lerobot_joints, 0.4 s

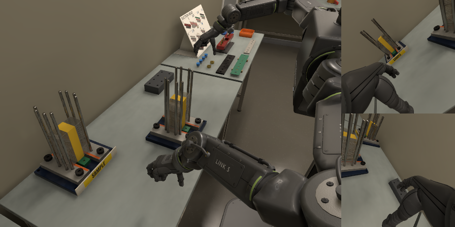R joints 111 76 -118 113 81 -45 17, 503 -307 245, 0 0 -100, 92 40 0, 77, tips 13 -6 105, 20 84 105, 6 83 105, -9 34 55, -18 33 50. L joints 99 94 -128 130 35 -44 62, 395 357 132, 0 0 -100, -100 -2 0, 76, tips 12 5 104, 20 -84 106, 5 -83 105, -9 -34 55, -18 -33 50. Torso joints 844. Base. Camera 215 734 691, 33 -72 -61, -91 -42 1
{"right_j1.pos": 111.2, "right_j2.pos": 76.4, "right_j3.pos": -118.2, "right_j4.pos": 113.4, "right_j5.pos": 81.1, "right_j6.pos": -45.1, "right_j7.pos": 17.3, "right_grip.pos": 95, "right_thumb_x.pos": 13.0, "right_thumb_y.pos": -5.6, "right_thumb_z.pos": 104.6, "right_index_x.pos": 20.4, "right_index_y.pos": 84.1, "right_index_z.pos": 105.3, "right_middle_x.pos": 5.5, "right_middle_y.pos": 83.4, "right_middle_z.pos": 105.1, "right_ring_x.pos": -8.6, "right_ring_y.pos": 34.0, "right_ring_z.pos": 55.4, "right_little_x.pos": -17.7, "right_little_y.pos": 32.5, "right_little_z.pos": 49.6, "left_j1.pos": 98.8, "left_j2.pos": 94.0, "left_j3.pos": -128.2, "left_j4.pos": 129.9, "left_j5.pos": 34.7, "left_j6.pos": -44.3, "left_j7.pos": 61.8, "left_grip.pos": 95, "left_thumb_x.pos": 12.4, "left_thumb_y.pos": 5.4, "left_thumb_z.pos": 104.4, "left_index_x.pos": 19.5, "left_index_y.pos": -83.6, "left_index_z.pos": 105.7, "left_middle_x.pos": 5.1, "left_middle_y.pos": -83.2, "left_middle_z.pos": 105.4, "left_ring_x.pos": -8.7, "left_ring_y.pos": -34.2, "left_ring_z.pos": 55.1, "left_little_x.pos": -17.8, "left_little_y.pos": -32.6, "left_little_z.pos": 49.7, "t1.pos": 844.1, "forward.pos": 0.0, "left.pos": 0.0, "turn_left.pos": 0.0}

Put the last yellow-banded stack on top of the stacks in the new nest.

{"done": true}
